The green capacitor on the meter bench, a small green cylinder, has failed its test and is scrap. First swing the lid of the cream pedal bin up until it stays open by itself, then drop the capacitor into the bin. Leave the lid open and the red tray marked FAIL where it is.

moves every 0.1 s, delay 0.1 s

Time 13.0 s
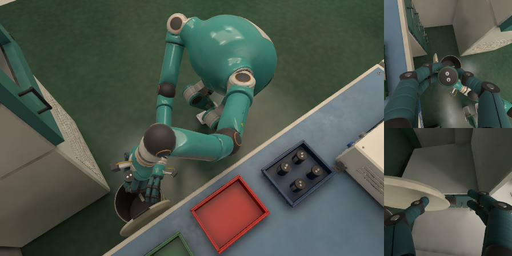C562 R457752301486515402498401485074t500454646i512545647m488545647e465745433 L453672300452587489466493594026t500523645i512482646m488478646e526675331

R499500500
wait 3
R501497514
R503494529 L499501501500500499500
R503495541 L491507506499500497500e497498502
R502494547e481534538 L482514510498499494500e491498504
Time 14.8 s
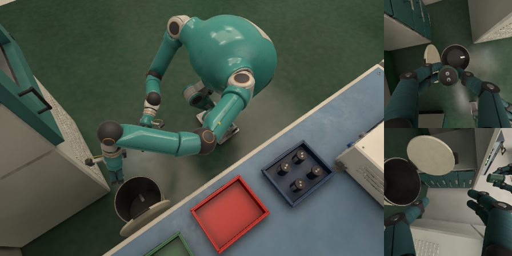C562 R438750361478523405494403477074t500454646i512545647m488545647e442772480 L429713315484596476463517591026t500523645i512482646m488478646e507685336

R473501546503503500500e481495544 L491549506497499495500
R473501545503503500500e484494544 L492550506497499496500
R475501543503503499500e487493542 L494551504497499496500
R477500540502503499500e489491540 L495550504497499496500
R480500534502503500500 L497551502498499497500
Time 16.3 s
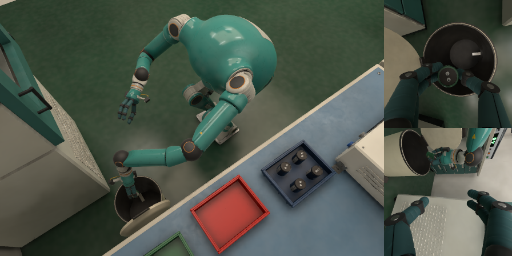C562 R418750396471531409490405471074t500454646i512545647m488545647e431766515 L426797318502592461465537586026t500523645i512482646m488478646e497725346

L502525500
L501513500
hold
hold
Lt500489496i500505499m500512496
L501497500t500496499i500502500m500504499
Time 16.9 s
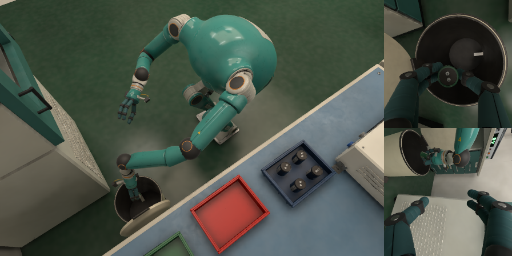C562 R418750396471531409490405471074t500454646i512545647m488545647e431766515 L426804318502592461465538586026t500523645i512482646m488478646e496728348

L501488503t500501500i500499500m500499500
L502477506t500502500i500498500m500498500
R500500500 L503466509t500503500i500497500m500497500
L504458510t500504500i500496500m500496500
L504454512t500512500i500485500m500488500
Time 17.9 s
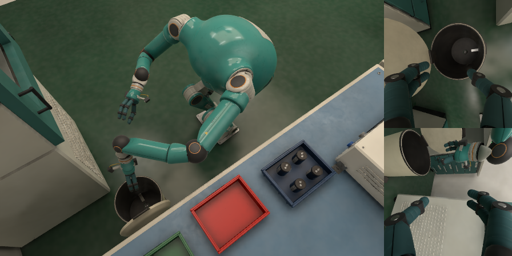C562 R418750396471531409490405471074t500454646i512545647m488545647e431766516 L429771327502592461465538586081t500550645i512452647m488452647e502713338

hold
hold
hold
hold
hold
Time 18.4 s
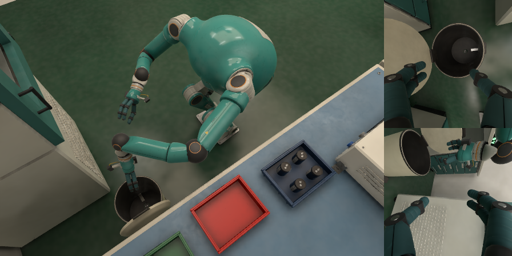C562 R418750396471531409490405471074t500454646i512545647m488545647e431766515 L430771327502592461465538586085t500551645i512450646m488450647e502713339

hold
hold
hold
hold
hold
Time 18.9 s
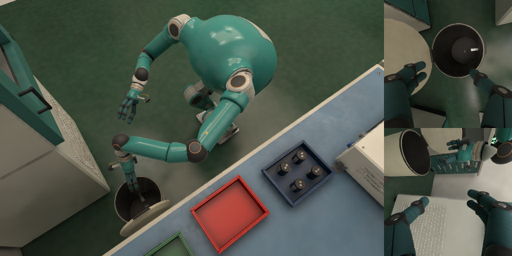C562 R418750396471531409490405471074t500454646i512545647m488545647e431766515 L430771327502592461465538586085t500551645i512450646m488450647e502713339

done
